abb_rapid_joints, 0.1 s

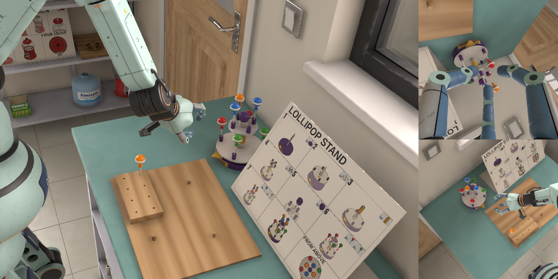R joints 24 27 127 -85 -41 7, 491 -45 187, 56 45 -70, 25 71 66, 34, tips 0 -25 146, 21 12 146, -22 13 146. Torso joints 320. Base. Camera 114 -968 911, 34 71 -61, 92 -38 6
MoveAbsJ [23.9,27.4,127.1,-84.8,-41.1,7.4], vmax, fine, tool0;
g_MoveTo 34.0;
Set_thumb [0.0,-25.3,146.2];
Set_index [21.4,12.4,146.0];
Set_middle [-21.6,12.7,146.4];
Set_torso [320.1];
Set_base [0.0,0.0,0.0];

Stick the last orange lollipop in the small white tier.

MoveAbsJ [29.2,28.4,131.7,-91.5,-44.8,10.3], vmax, fine, tool0;
g_MoveTo 34.2;
Set_thumb [0.0,-25.4,146.2];
Set_index [21.5,12.4,145.9];
Set_middle [-20.8,12.1,146.3];
Set_base [0.2,-0.1,0.0];
